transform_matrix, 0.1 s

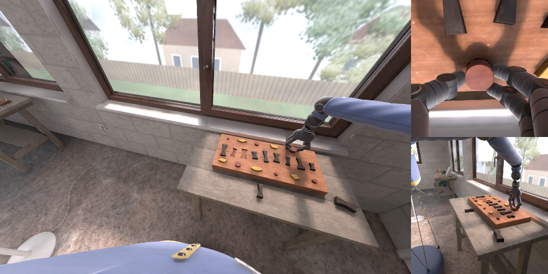R 897 -380 71, 8 -1 -100, 9 100 0, 32, tips 0 -30 176, 15 27 178, -15 21 178. Base. Camera 135 16 795, 68 21 -71, 29 -96 -1
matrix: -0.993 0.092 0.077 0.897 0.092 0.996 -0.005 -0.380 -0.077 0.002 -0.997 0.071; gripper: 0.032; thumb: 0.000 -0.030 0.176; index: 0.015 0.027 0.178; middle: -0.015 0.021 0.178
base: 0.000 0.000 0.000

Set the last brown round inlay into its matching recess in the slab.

matrix: -0.993 0.092 0.079 0.896 0.092 0.996 -0.004 -0.379 -0.079 0.003 -0.997 0.069; gripper: 0.017; thumb: 0.000 -0.019 0.173; index: 0.015 0.016 0.175; middle: -0.015 0.014 0.176
